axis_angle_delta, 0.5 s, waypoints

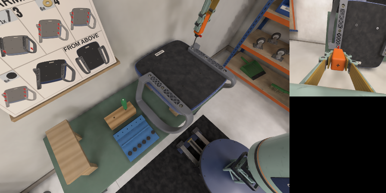R -154 -777 388, 1 -10 -100, 100 -1 1, 41. Base. Camera 544 -409 841, -31 -39 -87, -78 63 -1

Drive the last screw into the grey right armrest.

position: 0.0 0.1 -0.5; rotation: 0.89 0.45 -0.02 0.8; gripper: 2.1
base: 0.0 0.0 0.0
